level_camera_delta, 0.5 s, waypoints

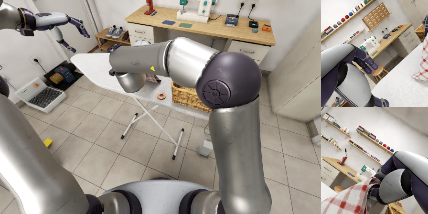R -77 344 557, 8 71 70, 12 -71 70, 0, tips 18 42 138, 23 60 139, 6 57 140, -12 53 134. L -353 280 571, 24 92 31, -56 39 -73, 70, tips 17 -8 137, 26 -94 138, 5 -95 138, -16 -95 134. Camera 1436, 0 79 61, 100 0 0

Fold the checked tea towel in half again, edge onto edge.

R497407504485491505499t505545475i498473487m500482490r500500500 L543467536510490489499t500500500i500500500m500500500r500500500
